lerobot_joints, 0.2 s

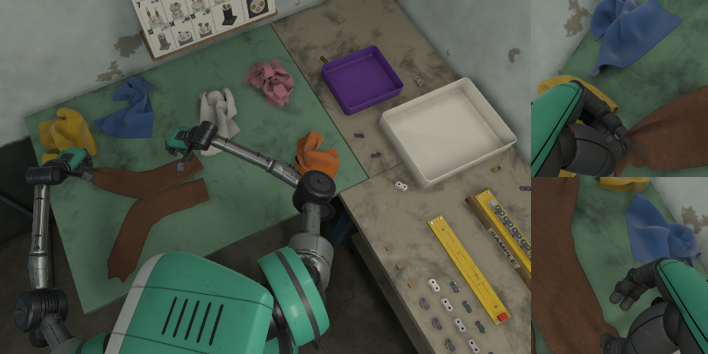R joints 66 38 -59 88 61 -61 6, 606 -114 867, 0 0 -100, 81 58 0, 34, tips 15 23 124, 24 71 125, 7 71 126, -10 40 66, -21 39 59. L joints 65 27 -44 66 56 -65 -7, 681 168 870, 0 0 -100, -87 49 0, 0, tips 16 -45 122, 16 -59 125, 3 -48 120, -10 -43 56, -22 -42 51. Torso joints 230. Base. Camera -27 -108 2042, 35 -16 -92, -43 -90 0
{"right_j1.pos": 65.7, "right_j2.pos": 38.4, "right_j3.pos": -59.0, "right_j4.pos": 88.1, "right_j5.pos": 60.8, "right_j6.pos": -60.8, "right_j7.pos": 6.4, "right_grip.pos": 35, "right_thumb_x.pos": 14.7, "right_thumb_y.pos": 22.7, "right_thumb_z.pos": 124.2, "right_index_x.pos": 23.6, "right_index_y.pos": 71.2, "right_index_z.pos": 125.4, "right_middle_x.pos": 6.6, "right_middle_y.pos": 71.4, "right_middle_z.pos": 125.6, "right_ring_x.pos": -9.8, "right_ring_y.pos": 40.5, "right_ring_z.pos": 66.2, "right_little_x.pos": -21.5, "right_little_y.pos": 39.0, "right_little_z.pos": 59.4, "left_j1.pos": 65.3, "left_j2.pos": 27.2, "left_j3.pos": -44.2, "left_j4.pos": 65.8, "left_j5.pos": 55.6, "left_j6.pos": -64.6, "left_j7.pos": -7.1, "left_grip.pos": 0, "left_thumb_x.pos": 15.6, "left_thumb_y.pos": -44.9, "left_thumb_z.pos": 121.5, "left_index_x.pos": 16.4, "left_index_y.pos": -58.5, "left_index_z.pos": 125.1, "left_middle_x.pos": 3.3, "left_middle_y.pos": -47.7, "left_middle_z.pos": 120.4, "left_ring_x.pos": -10.2, "left_ring_y.pos": -42.8, "left_ring_z.pos": 55.8, "left_little_x.pos": -22.1, "left_little_y.pos": -41.6, "left_little_z.pos": 50.6, "t1.pos": 230.1, "forward.pos": 0.0, "left.pos": 0.0, "turn_left.pos": 0.0}

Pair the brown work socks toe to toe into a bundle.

{"right_j1.pos": 65.1, "right_j2.pos": 38.5, "right_j3.pos": -59.3, "right_j4.pos": 91.2, "right_j5.pos": 52.6, "right_j6.pos": -63.0, "right_j7.pos": 20.1, "right_grip.pos": 40, "right_thumb_x.pos": 14.7, "right_thumb_y.pos": 19.9, "right_thumb_z.pos": 124.3, "right_index_x.pos": 23.6, "right_index_y.pos": 73.5, "right_index_z.pos": 125.3, "right_middle_x.pos": 6.6, "right_middle_y.pos": 73.7, "right_middle_z.pos": 125.6, "right_ring_x.pos": -9.8, "right_ring_y.pos": 40.5, "right_ring_z.pos": 65.8, "right_little_x.pos": -21.1, "right_little_y.pos": 39.0, "right_little_z.pos": 59.0, "left_j1.pos": 65.4, "left_j2.pos": 27.1, "left_j3.pos": -44.2, "left_j4.pos": 65.8, "left_j5.pos": 55.5, "left_j6.pos": -64.7, "left_j7.pos": -7.1, "left_grip.pos": 0, "left_thumb_x.pos": 19.7, "left_thumb_y.pos": -71.5, "left_thumb_z.pos": 106.5, "left_index_x.pos": 19.8, "left_index_y.pos": -38.3, "left_index_z.pos": 116.9, "left_middle_x.pos": 5.1, "left_middle_y.pos": -41.8, "left_middle_z.pos": 116.3, "left_ring_x.pos": -10.3, "left_ring_y.pos": -43.0, "left_ring_z.pos": 55.6, "left_little_x.pos": -21.8, "left_little_y.pos": -41.6, "left_little_z.pos": 50.6, "t1.pos": 230.1, "forward.pos": 0.1, "left.pos": 0.1, "turn_left.pos": 0.0}
